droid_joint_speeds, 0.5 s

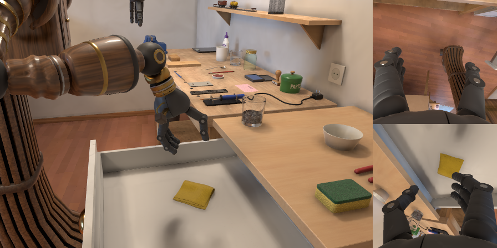R joints -14 69 124 48 -73 -120, 467 -434 962, 40 -8 -91, -82 41 -39, 70, tips 0 -45 145, 23 42 146, 0 43 147, -23 43 146. L joints -10 141 121 -47 58 -68, 435 370 1192, 0 0 -100, 0 -100 0, 126, tips 0 76 145, 23 -74 147, 0 -74 147, -23 -74 147. Torso joints 810. Camera 280 -1101 1315, 24 88 -41, 97 -25 1

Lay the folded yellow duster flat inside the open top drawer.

[0.01, 0.00, 0.00, 0.02, 0.00, 0.00, 0.44, 0.000, 0.000, 0.000, 0.000, 0.000, 0.000, 0.000, 0.000, 0.000, 0.000, 0.000, 0.000, 0.00, 0.00, 0.00, 0.00, 0.00, 0.00, 0.00, 0.000, 0.000, 0.000, 0.000, 0.000, 0.000, 0.000, 0.000, 0.000, 0.000, 0.000, 0.000, 0.000]
